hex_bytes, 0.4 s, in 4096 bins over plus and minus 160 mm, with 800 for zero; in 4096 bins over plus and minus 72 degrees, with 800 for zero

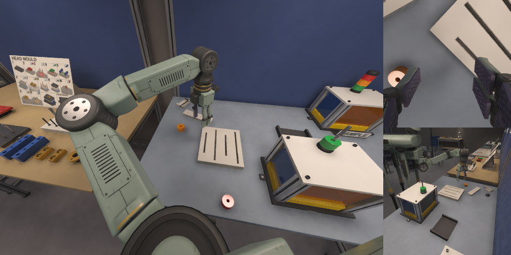R 41 379 442, 0 100 -1, 58 0 -81, 64. Base. Camera 501, 0 70 71, 100 0 0

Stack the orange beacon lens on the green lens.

61F42BA018058076ED77C800800800
